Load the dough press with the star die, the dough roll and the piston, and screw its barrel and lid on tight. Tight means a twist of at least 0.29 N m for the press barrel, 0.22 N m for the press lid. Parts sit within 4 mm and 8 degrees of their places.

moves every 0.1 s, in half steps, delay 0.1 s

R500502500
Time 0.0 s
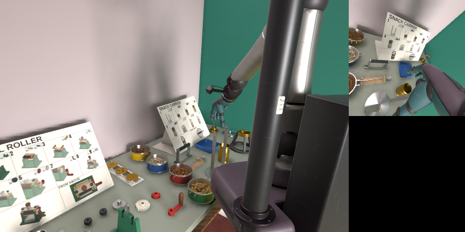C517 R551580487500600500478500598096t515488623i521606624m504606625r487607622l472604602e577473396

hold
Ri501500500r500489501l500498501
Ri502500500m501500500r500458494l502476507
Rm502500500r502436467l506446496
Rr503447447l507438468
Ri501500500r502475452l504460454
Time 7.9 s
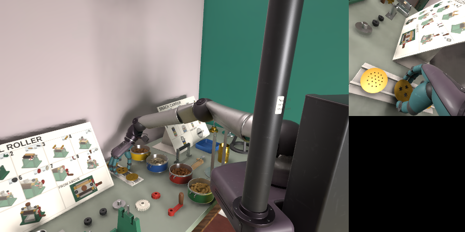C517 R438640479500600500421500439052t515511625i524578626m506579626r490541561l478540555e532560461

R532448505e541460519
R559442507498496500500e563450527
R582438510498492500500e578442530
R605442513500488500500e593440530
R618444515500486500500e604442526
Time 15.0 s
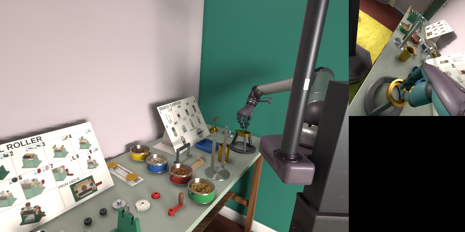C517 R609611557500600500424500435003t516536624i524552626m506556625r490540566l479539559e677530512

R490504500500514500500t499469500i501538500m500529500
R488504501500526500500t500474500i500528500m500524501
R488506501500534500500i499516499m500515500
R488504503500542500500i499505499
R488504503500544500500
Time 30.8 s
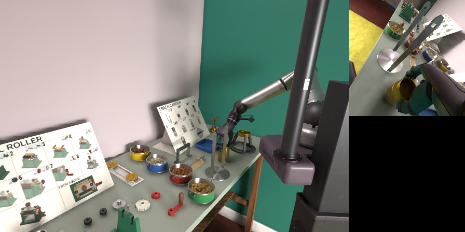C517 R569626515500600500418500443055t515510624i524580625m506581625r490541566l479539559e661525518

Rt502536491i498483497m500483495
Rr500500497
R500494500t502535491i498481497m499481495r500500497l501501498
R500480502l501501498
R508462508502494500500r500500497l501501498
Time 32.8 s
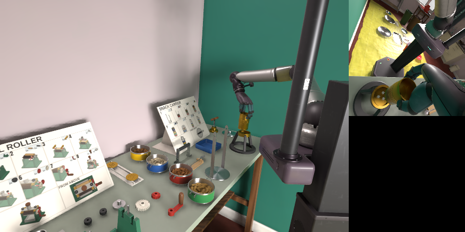C517 R607592555499600500538500407049t515514625i524578625m505579625r490542556l478541551e655525519

R516518517502490498500
hold
hold
hold
hold
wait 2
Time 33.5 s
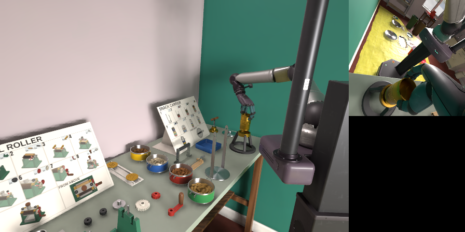C517 R609594557500600500542500409049t515514625i524578625m505579625r490542556l478541551e654526520

R503496497t501535491m501482495r499501499l500501499
hold
hold
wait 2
R499506496
R501512494
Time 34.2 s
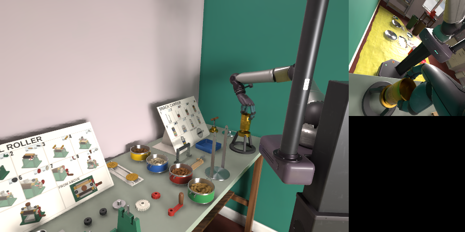C517 R609594557500600500542500409049t514514625i524578625m507579625r489543555l478542551e654526520

R501518494
R501518496
R499518496t504535491m499482495
R499518496500502500500
R499512496500516500500
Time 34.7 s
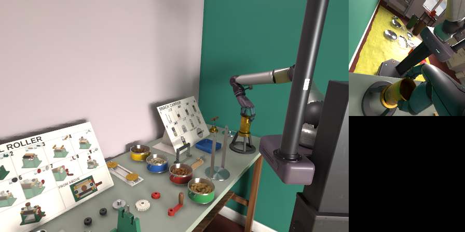C517 R609598557500600500541500409049t514514625i524578625m507579625r489543555l478542551e654527520

R502506498500534500500
R501500496500560502500
R501500496500584502500
R501500496500608502500e563500480
R499502494500624500500
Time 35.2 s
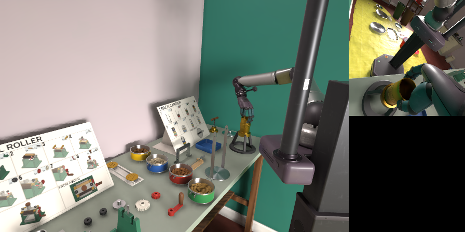C517 R609599557500600500506500400049t515513625i524577625m506578625r489543555l478542551e660528519

R499502494500634500500
R501500494500638502500
R499500496500640502500
R499500496500642502500
R500500498500642502500
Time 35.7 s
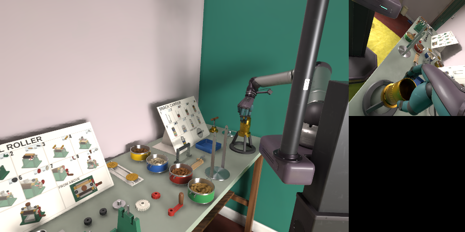C517 R609599556501600500421501438049t514513625i524577625m506578625r489543555l478542551e677520506

R500500498500642502500
R500500498500640502500
R500500498500640502500t505536490
R497502497502640500500
R497504497502636500500
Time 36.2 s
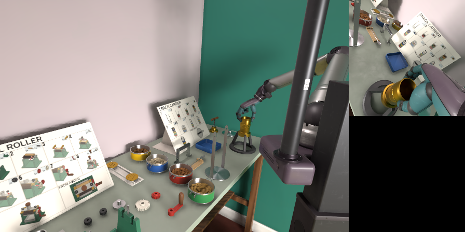C517 R608599556500600499403500525049t514513625i524577625m506578625r489543555l478542551e679504491

R499502496502612500500
R502500498502584500500
R502500498502562500500
R499500496502552500500
R499500496502550500500
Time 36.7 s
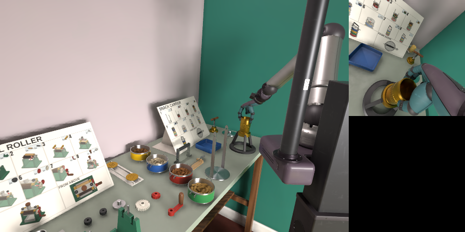C517 R608599557499600499447500585049t514514624i524577625m506579625r489543555l478542551e653484481

R499500496500548498500
R499500496500546498500
R502502498500546498500
R502502498500546498500
R502502498500544498500
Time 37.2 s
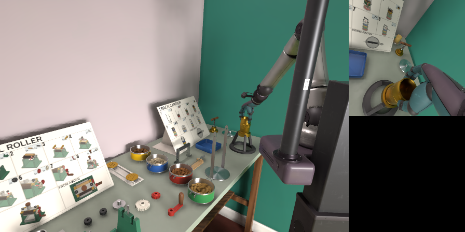C517 R608599557499600500483500599049t514514624i524578626m506579625r489543555l478542551e624479475

R502500498500544498500e378514470
R502502498500546500500
R502502498500556498500
R502502498500566498500e353554457
R500502498500574498500
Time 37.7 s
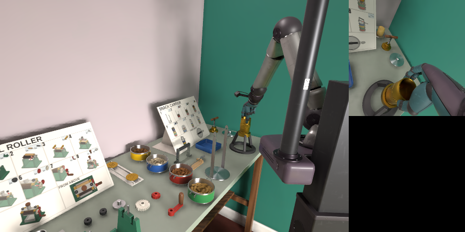C517 R608599557499600500514500599049t515514624i524578626m506579625r489543555l478542551e604482470

R502502498500586498500
R502502500500606498500
R502502500500624498500
R500502498500634498500
R502502498500638500500
